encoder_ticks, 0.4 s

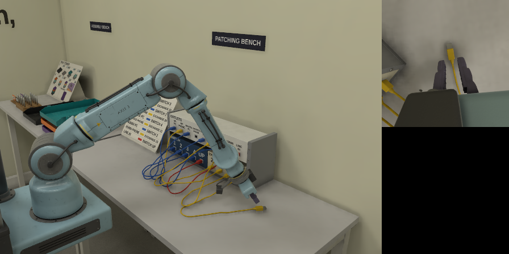R joints 24 55 -5 96 12 -5 -1, 634 -305 803, 46 -31 -83, -57 -82 -1, 22. Torso joints 513. Base. Camera -250 -969 1446, 62 71 -33, 75 -66 0
2316,2672,1993,3143,2189,1990,2040,22,513,0,0,2048

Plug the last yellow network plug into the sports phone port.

2315,2675,1993,3144,2191,1986,2042,22,513,0,0,2048
